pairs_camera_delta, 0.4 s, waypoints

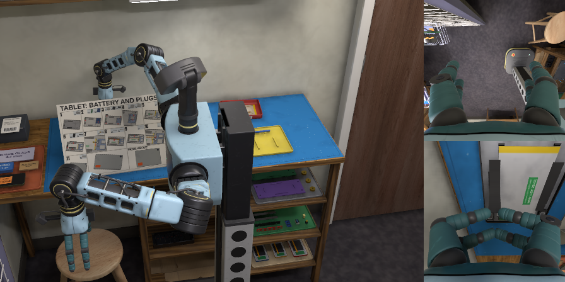R -480 -135 2417, -7 81 58, 18 58 -80, 9, tips 19 -12 109, 19 13 109, -19 6 107, -19 -5 107. L -343 275 1384, 0 81 59, -16 -58 80, 112, tips 19 66 131, 19 -66 131, -19 -66 131, -19 66 131. Base. Camera 2227, 1 -81 -59

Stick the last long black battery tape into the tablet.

R: position x=-4 y=+5 z=+4 grip=-9 thumb thumb_x=+0 thumb_y=+6 thumb_z=-4 index index_x=+0 index_y=-9 index_z=-6 middle middle_x=+0 middle_y=-6 middle_z=-4 ring ring_x=+0 ring_y=+6 ring_z=-4 | L: position x=+0 y=+0 z=+0 rotation rx=+0.0 ry=+0.0 rz=+0.0 | base forward=+0 left=+0 turn_left=+0.0
